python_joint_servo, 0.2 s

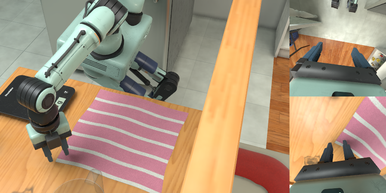R joints 51 27 -54 69 38 78 -60, -2 -692 797, 2 3 -100, 70 71 3, 34. L joints -43 32 -1 52 -22 100 37, 362 -32 979, 0 0 -100, 0 100 0, 94. Torso joints 151. Camera 374 -1123 1555, -21 67 -72, 95 31 1
right.servo_j([0.887, 0.468, -0.945, 1.213, 0.657, 1.364, -1.039])
right.gripper.move(0.034)
left.servo_j([-0.750, 0.566, -0.018, 0.907, -0.390, 1.738, 0.647])
left.gripper.move(0.094)
torso.move(0.151)

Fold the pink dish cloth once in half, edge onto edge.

right.servo_j([0.884, 0.488, -0.928, 1.252, 0.670, 1.308, -1.063])
